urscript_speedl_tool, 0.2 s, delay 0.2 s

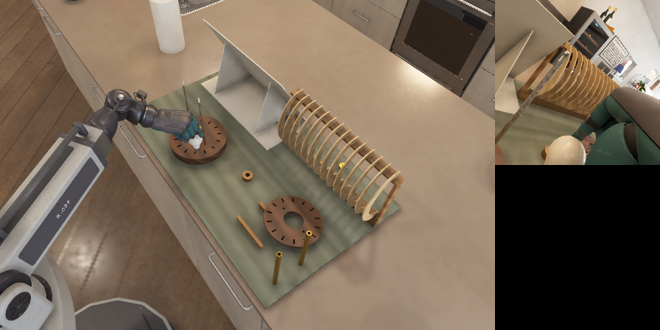R -155 829 730, 42 91 -1, 91 -42 -3, 18, tips 16 16 122, 16 67 123, 7 33 70, -8 28 64, -17 30 57. Base. Camera 1918, 0 80 60, 100 0 0

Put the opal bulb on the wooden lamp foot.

speedl(in_tool([0.073, -0.086, -0.046, 0.01, -0.05, 0.13]), a=5)
rq_move(246)
set_thumb([0.000, 0.000, 0.000])
set_index([0.000, 0.000, 0.000])
set_middle([0.000, 0.000, 0.000])
set_ring([0.000, 0.000, 0.000])
set_little([0.000, 0.000, 0.000])
set_base([0.000, 0.000, 0.00])
